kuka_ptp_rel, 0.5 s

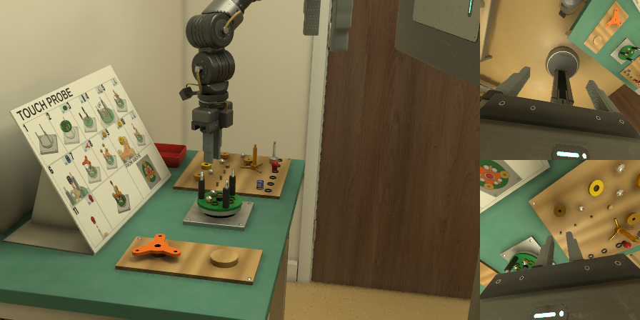R joints 77 61 -116 97 -54 -10 -19, 422 -466 72, 0 0 -100, -61 -79 0, 25. L joints 128 22 -96 132 -71 31 -156, 366 128 452, 0 0 -100, 0 -100 0, 110. Torso joints 928. Camera 638 967 592, -18 -92 -34, -98 18 3

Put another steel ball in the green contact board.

R: PTP_REL {A1 -3.54, A2 2.17, A3 0.44, A4 -7.48, A5 3.52, A6 3.83, A7 -1.97}
L: PTP_REL {A1 -0.01, A2 0.24, A3 -0.03, A4 0.14, A5 0.00, A6 -0.04, A7 -0.10}
